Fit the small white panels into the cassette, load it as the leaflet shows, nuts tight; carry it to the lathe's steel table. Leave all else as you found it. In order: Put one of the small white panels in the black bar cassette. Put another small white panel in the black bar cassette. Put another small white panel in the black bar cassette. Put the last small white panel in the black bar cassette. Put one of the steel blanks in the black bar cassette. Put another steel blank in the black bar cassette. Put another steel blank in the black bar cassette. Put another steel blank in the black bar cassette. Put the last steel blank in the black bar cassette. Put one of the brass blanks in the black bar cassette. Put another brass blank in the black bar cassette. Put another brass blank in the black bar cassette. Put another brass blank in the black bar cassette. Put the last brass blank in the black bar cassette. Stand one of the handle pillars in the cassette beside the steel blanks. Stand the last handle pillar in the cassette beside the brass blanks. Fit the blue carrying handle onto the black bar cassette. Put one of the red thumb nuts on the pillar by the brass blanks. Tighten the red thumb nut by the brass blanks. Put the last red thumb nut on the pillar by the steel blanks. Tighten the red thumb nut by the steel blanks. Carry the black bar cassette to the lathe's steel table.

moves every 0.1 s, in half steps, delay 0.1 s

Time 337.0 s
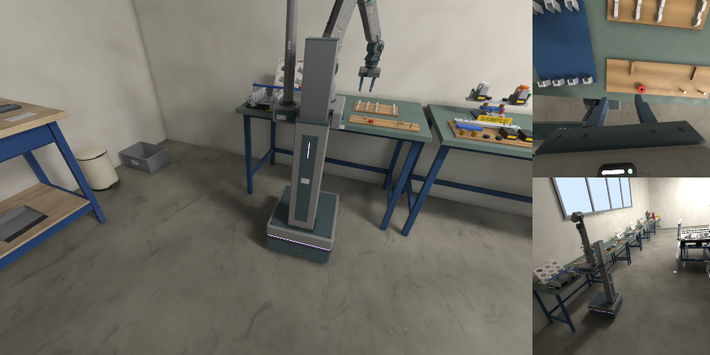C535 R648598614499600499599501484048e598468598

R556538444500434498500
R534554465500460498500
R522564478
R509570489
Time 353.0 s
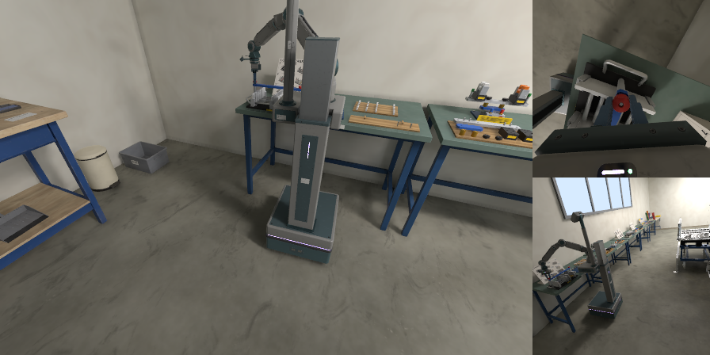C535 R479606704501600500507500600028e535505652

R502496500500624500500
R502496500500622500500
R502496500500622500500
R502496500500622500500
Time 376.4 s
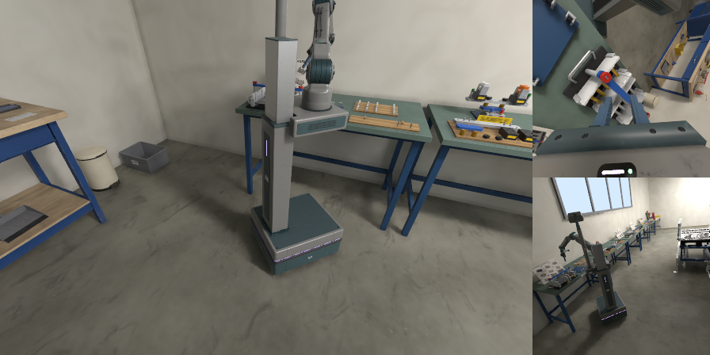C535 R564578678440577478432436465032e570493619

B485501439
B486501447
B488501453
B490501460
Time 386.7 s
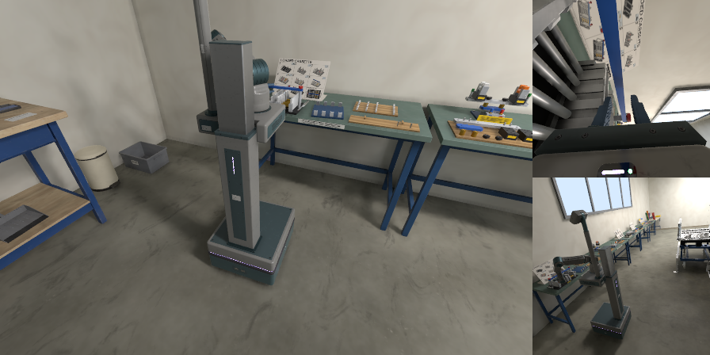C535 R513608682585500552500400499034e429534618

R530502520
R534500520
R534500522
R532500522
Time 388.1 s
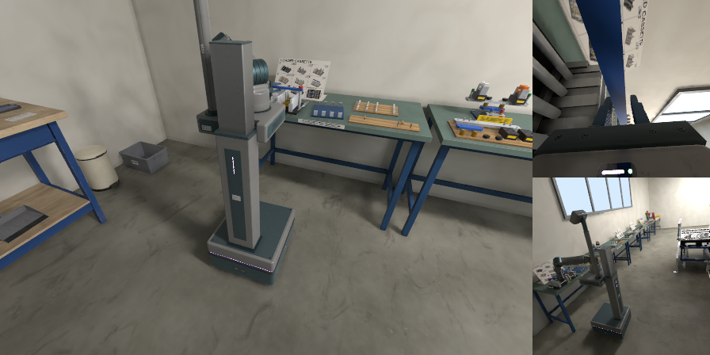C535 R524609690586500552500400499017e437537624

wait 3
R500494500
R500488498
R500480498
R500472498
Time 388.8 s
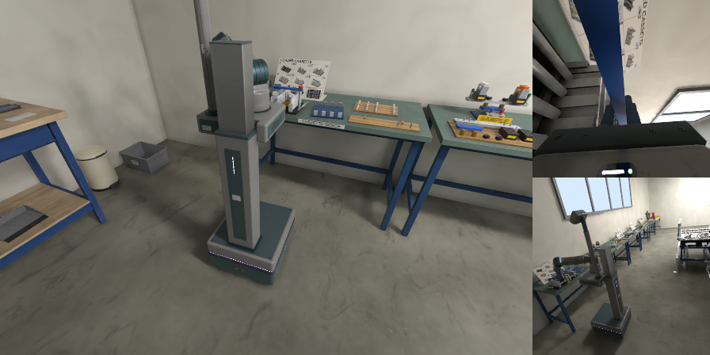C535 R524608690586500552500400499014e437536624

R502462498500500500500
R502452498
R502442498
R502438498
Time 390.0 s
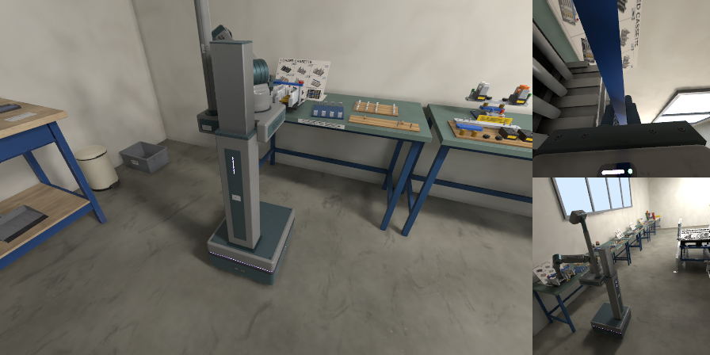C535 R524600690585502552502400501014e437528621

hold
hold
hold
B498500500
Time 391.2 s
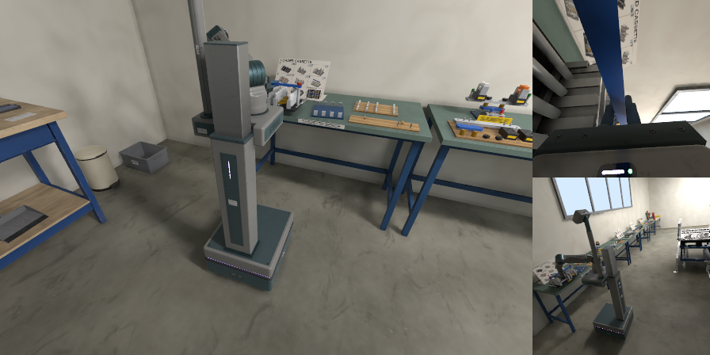C535 R520601680585502552502400501014e433528610

B462500499
B458500499
B454500500
B451500500
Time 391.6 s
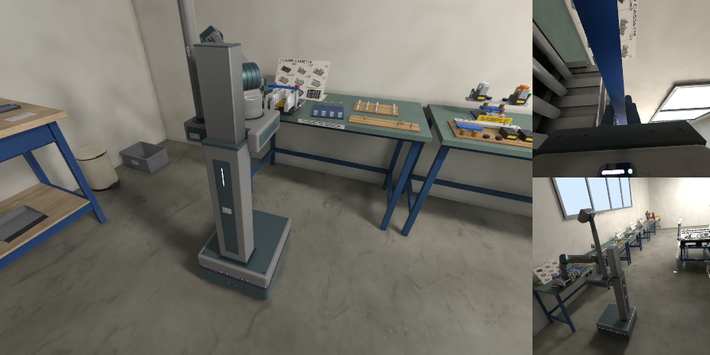C535 R515601665585502552502400501014e428528595

B448500500
B445500500
B442500500
B439500500
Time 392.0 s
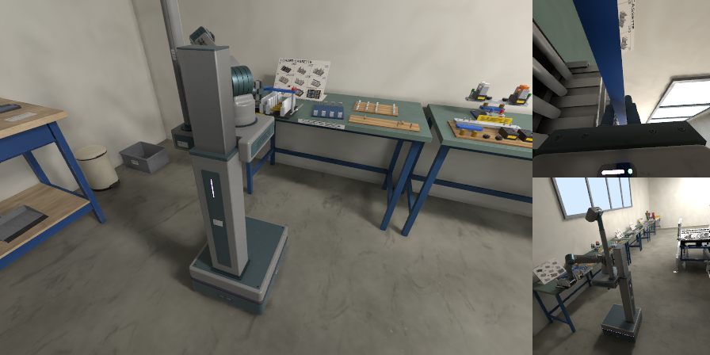C535 R507601644585502552502400501014e420528575

B436500500
B434500500
B432500500
B430500500
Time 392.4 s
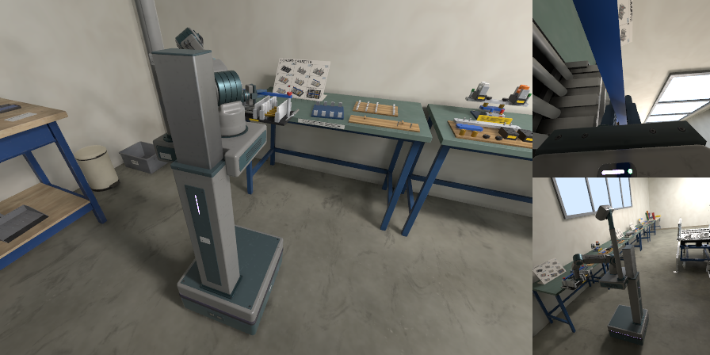C535 R498601619585502552502400501014e411528550

B428500500
B426500500
B425500500
B424500500
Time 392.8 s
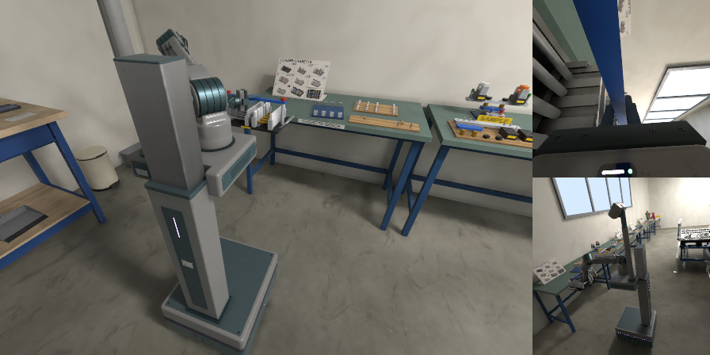C535 R488601591585502552502400501014e401528521

B423500500
B422500500
B422500500
B422500501
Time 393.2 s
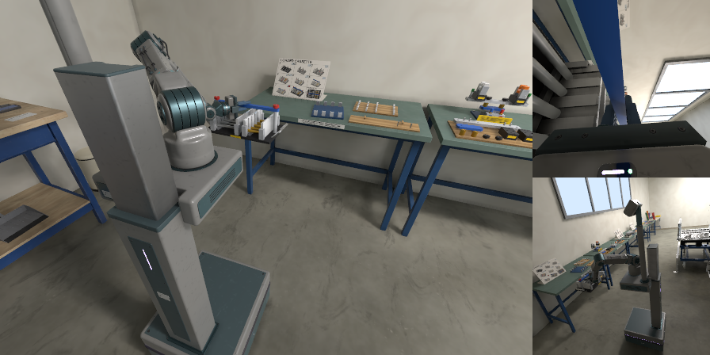C535 R477601560585502552502400501014e390528491

B422500501
B422500500
B422500500
R504472494 B423500500
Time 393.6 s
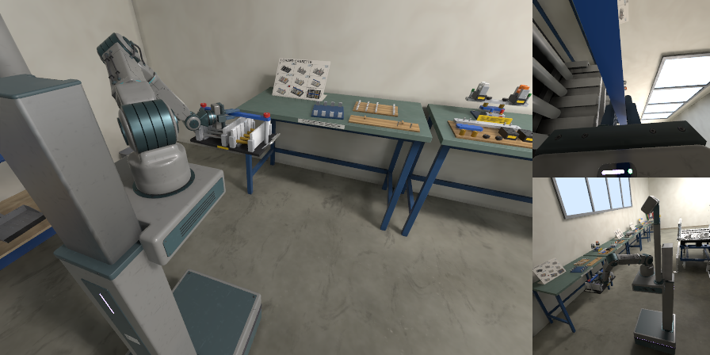C535 R466601529585502552502400501014e379528460

B424500500
B425500500
B426500500
B427500500
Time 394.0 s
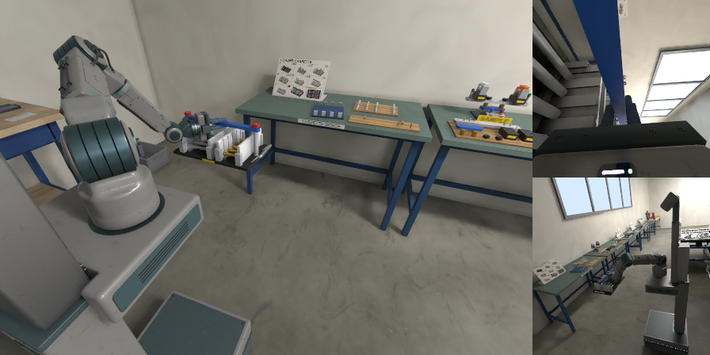C535 R455600498585502552502400501014e368528429

B429500500
B431500500
B434500500
B436500500
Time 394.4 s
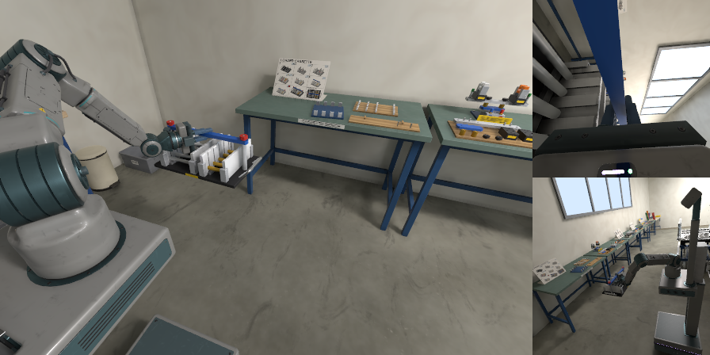C535 R444600470585502552502400501014e358528401

B438500500
B441500500
B444500500
B447500500
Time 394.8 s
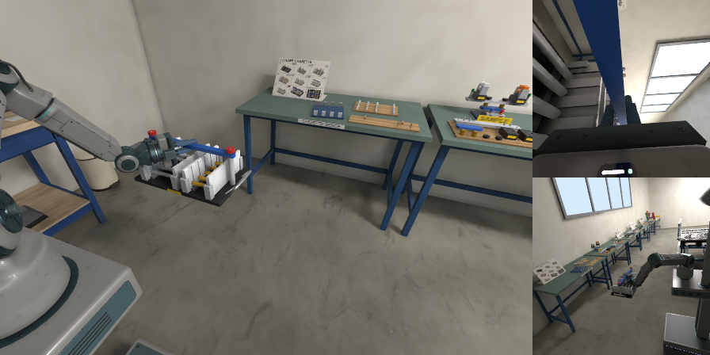C535 R435600445585502552502400501014e349528376

B450500500
B454500500
B457500500
B461500500
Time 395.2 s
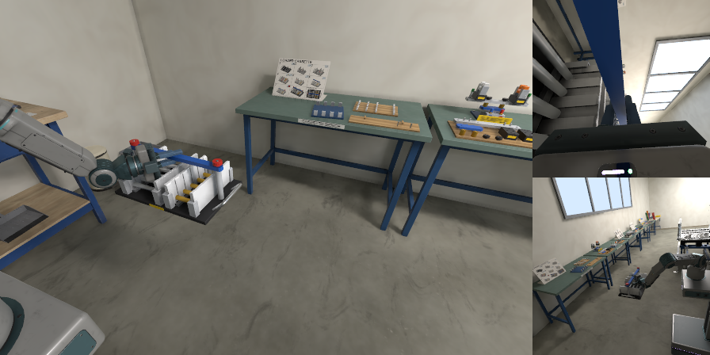C535 R428600425585502552502400501014e341528356

B464500500
B468500500
B472500500
B476500500
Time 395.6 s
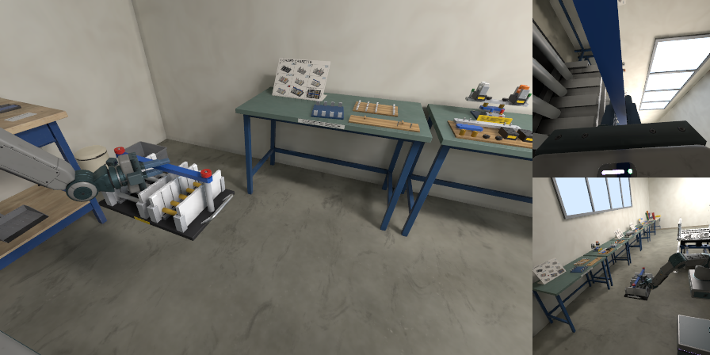C535 R423600410585502552502400501014e336528341

B480500500
B485500500
B489500500
B493500500
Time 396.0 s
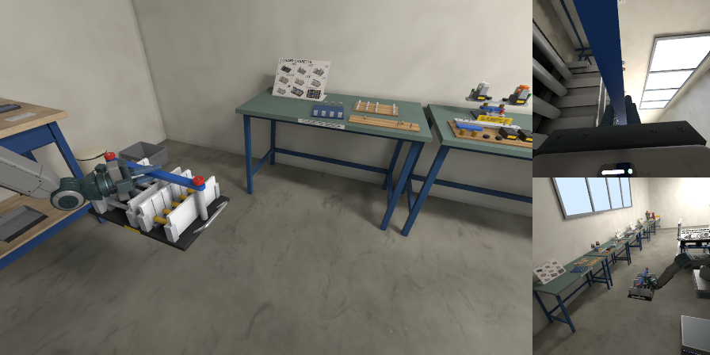C535 R420600402585502552502400501014e333528333

hold
hold
hold
R500496494500500500500
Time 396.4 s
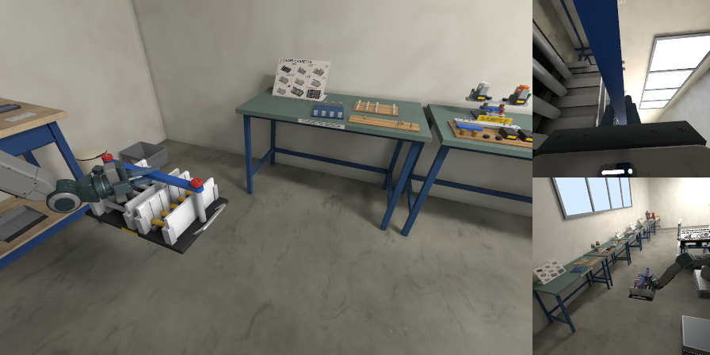C535 R420600401585502552502400501014e333528331

hold
R501488492
R515468491504502498500
R533468486504506496500
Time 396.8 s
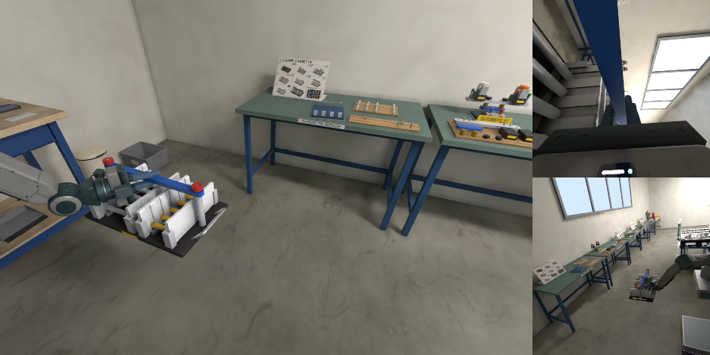C535 R419604401585504553503400503014e333529332

R555474480502512496500
R574474474502514496500
R599472461504518496500
R622472445502522496500
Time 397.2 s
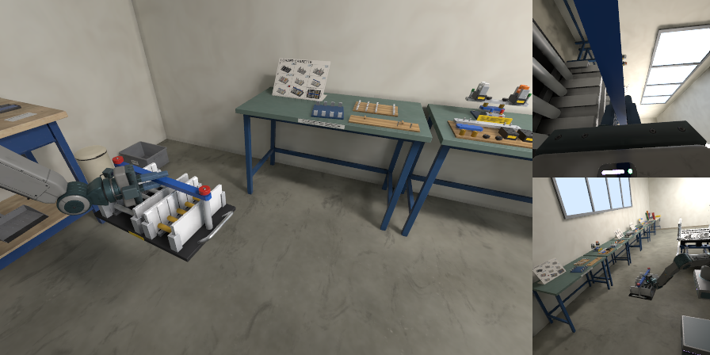C535 R428604398588504547504400501014e337530335

R645474429500528496500
R658476416500532496500e575510533
R667478395502534496500
R671478373502538496500
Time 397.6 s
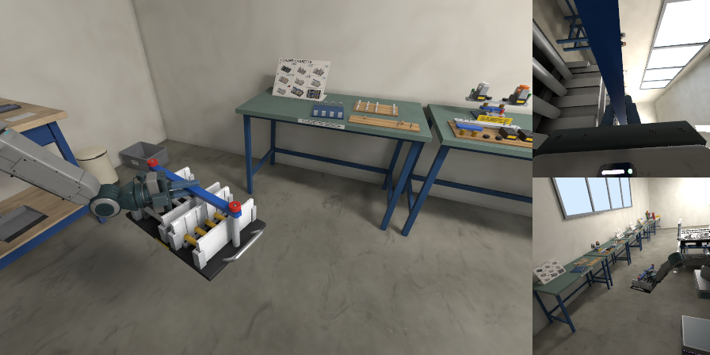C535 R457604385595504530504400501014e351533342

R675476347500538496500
R677472320498542496500
R672470297498546496500e627514511
R658472278500548496500
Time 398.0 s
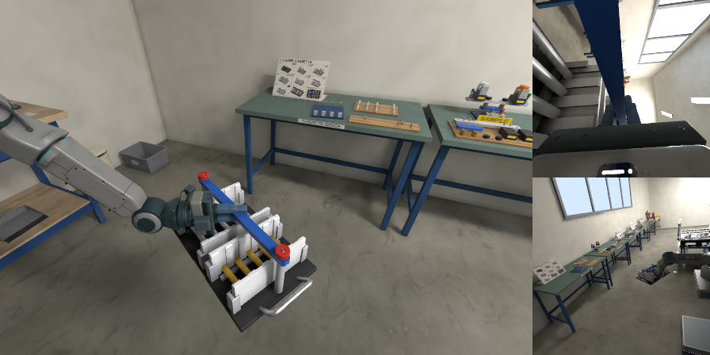C535 R493605356600503503503400499014e374537347

R635474259500548496500
R612474247500548496500
R589468239498550498500e636510466
R569462238498548498500e631506454
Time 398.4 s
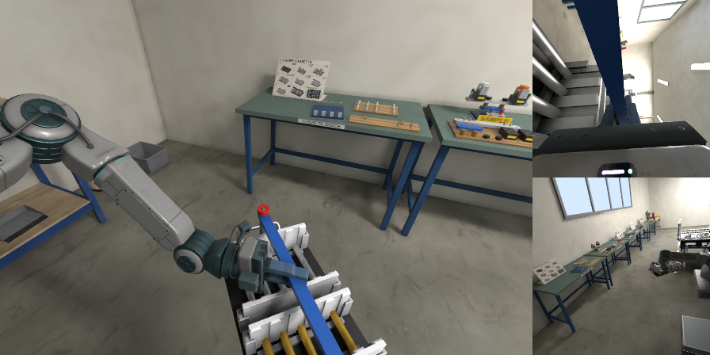C535 R522606308595502469502400498014e404544346

R544460232498546498500e630510442
R520464224498548498500e627508430
R489464218498550498500e622504419
R459464222498550496500e614508411
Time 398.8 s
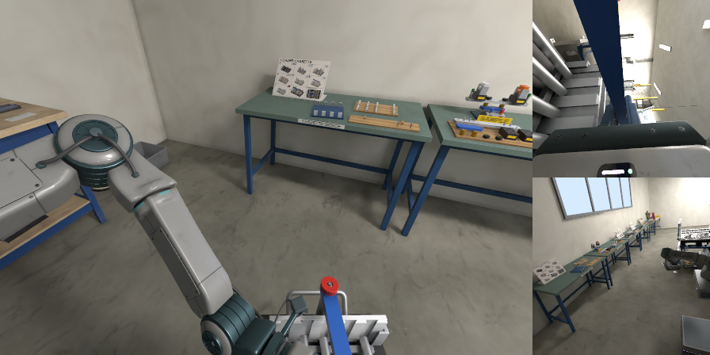C535 R533604253579503439502400498014e433548334

R426468231498548498500e605508402
R398472237496550498500e598506392
R377470242498548500500e593508375
R359464250498550498500e584504363
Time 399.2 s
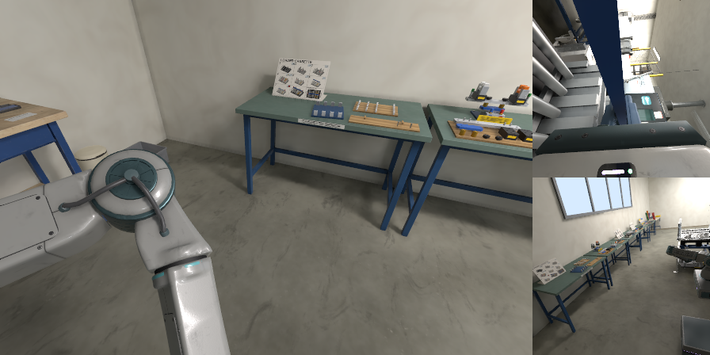C535 R521604197554502416500400498014e456553312

R340468261496550498500e573514352
R323480278496550500500e561522347
R305486302498548500500e545518344
R285480327498550500500e529510347
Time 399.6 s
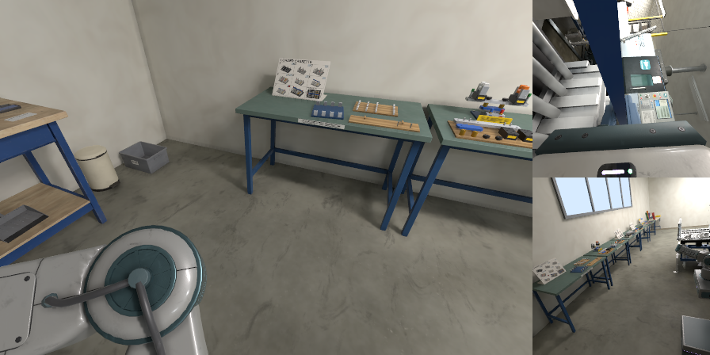C535 R490604147522501402499400498014e472559281

R263470353498550500500e515502348
R248462372496548500500e500498340
R233462391496548500500e486498335
R223464410496550500500e470496332
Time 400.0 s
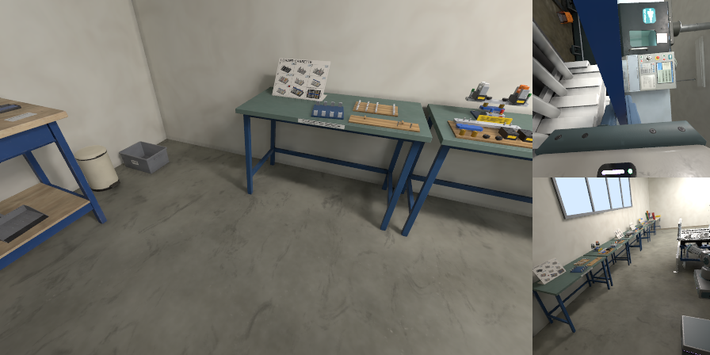C535 R444605114488502401499400499014e475562247

R222466434498550502500e454500337
R224464458498548502500e441498346
R232464486498546500500e429494357
R244466509498542500500e418488366
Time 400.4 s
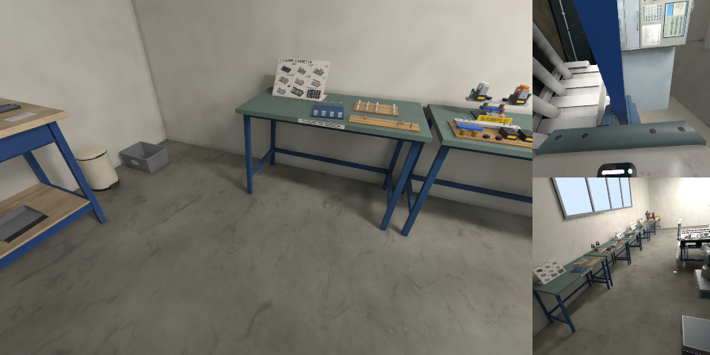C535 R387604098455501411499400499014e466565212

R261468526496542500500e415494384
R282470538496540502500e412502400
R309470550498536502500e418496418
R334468558498530502500e421488430
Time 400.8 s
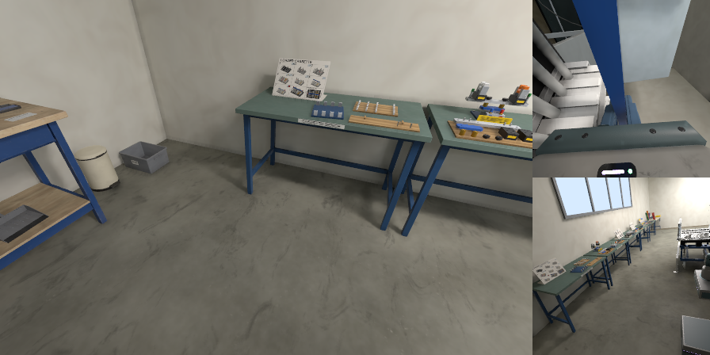C535 R337604102430501428499400500014e447568187

R352470563498526500500e423488439
R370470560496524500500e432490451
R396470552496520502500e441496462
R425468544496516502500e460490475
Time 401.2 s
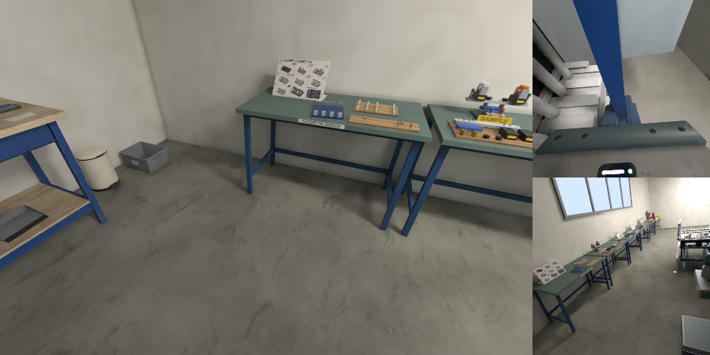C535 R305604113418502442498400500014e430568174

R454468531496510502500e475486484
R474470522e483486489
R489470511496502502500e494484494
Re500486498
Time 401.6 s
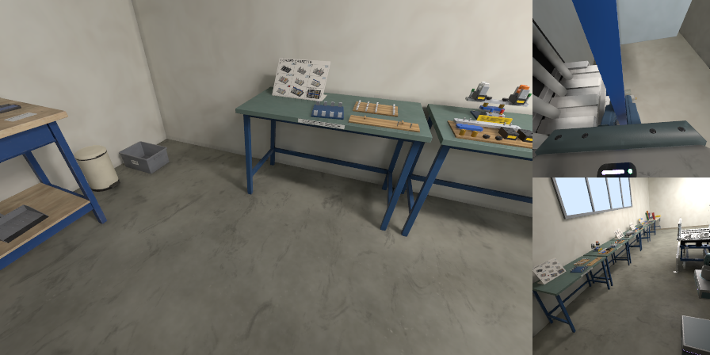C535 R293604120414501449499400500014e423569170

hold
R504470502
hold
R498474504
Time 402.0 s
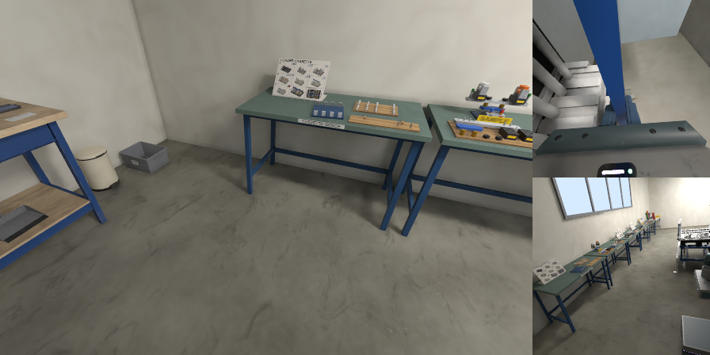C535 R293604120414501449498400500014e423568170

R498486502
R500500500
R500502502e498518502
R500498504e502516504
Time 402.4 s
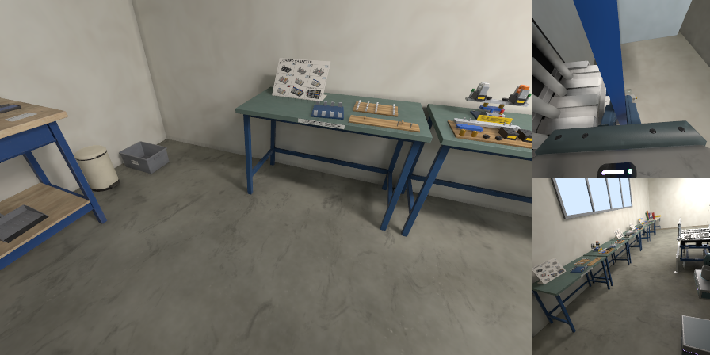C535 R292607120414501449499400501014e422571170

R504490500e504510504
R506488498
R504488500
R502488502
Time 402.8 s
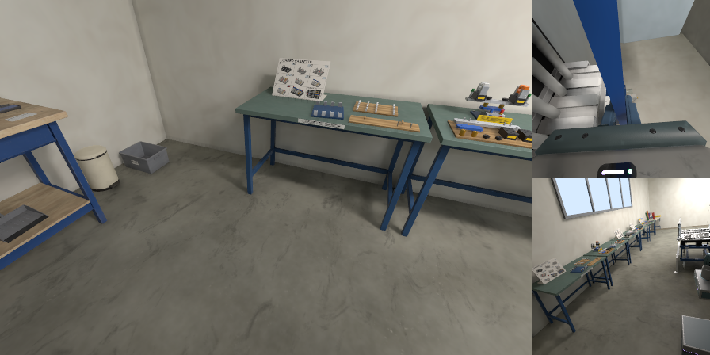C535 R292612120413501450498400500014e422576171

R502490500
R500492498
hold
hold
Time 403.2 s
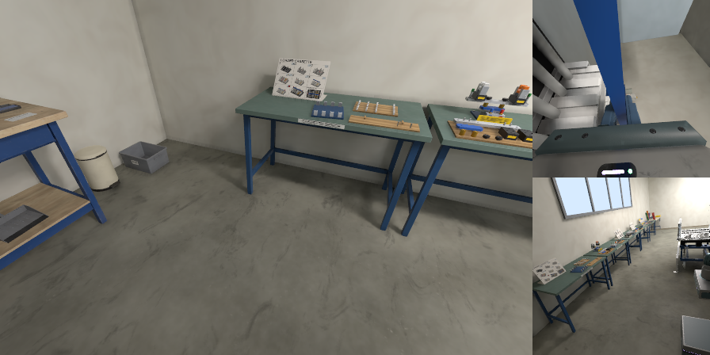C535 R292613120413500450500400501014e422578171

R500496500500500500522
R502498500
R517504511
R534508522e534506520
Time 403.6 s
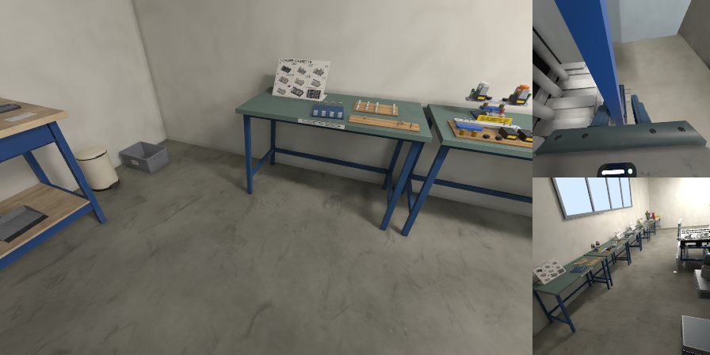C535 R293612120413499450500400501036e422578171

R546504529
R546500531500500500500
R542490527
R538476523
